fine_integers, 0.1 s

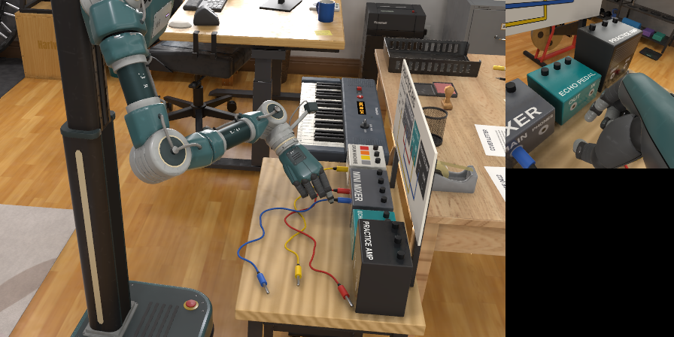R 527 -118 84, 49 7 -87, 43 -88 18, 13, tips 15 27 124, 15 67 125, 7 44 74, -10 40 66, -21 39 59. Base. Camera 553 -1352 832, -14 86 -49, 98 17 2
52652,-11830,8412,28882,7371,7909,1326,1505,2701,12424,1481,6691,12514,670,4365,7440,-971,4025,6605,-2141,3887,5949,0,0,0

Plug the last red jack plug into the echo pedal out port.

52831,-14778,8918,27740,9381,6910,1291,1475,2656,12431,1445,6733,12483,664,4383,7452,-977,3991,6574,-2084,3871,5912,13,-4,-1
